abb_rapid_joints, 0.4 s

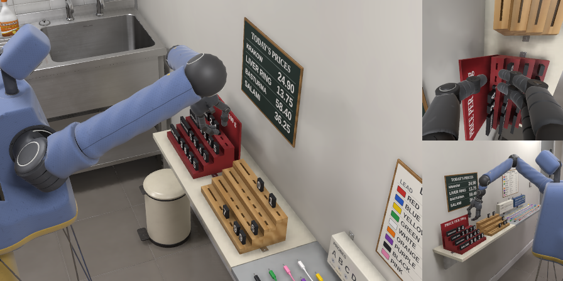R joints 124 22 -116 116 -68 -4 6, 773 -42 205, 45 -3 -89, -89 7 -45, 22, tips 0 -23 177, 15 21 178, -15 21 178. Torso joints 645. Base. Camera -111 -1680 1449, 38 72 -58, 89 -46 1
MoveAbsJ [124.4,22.4,-116.0,116.2,-68.0,-3.7,5.5], vmax, fine, tool0;
g_MoveTo 22.1;
Set_thumb [0.0,-23.3,176.9];
Set_index [15.2,21.2,177.9];
Set_middle [-15.2,21.2,177.6];
Set_torso [645.3];
Set_base [0.0,0.0,0.0];

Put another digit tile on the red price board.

MoveAbsJ [125.9,32.5,-119.0,124.0,-67.6,-6.1,2.2], vmax, fine, tool0;
Set_middle [-15.2,20.8,177.6];
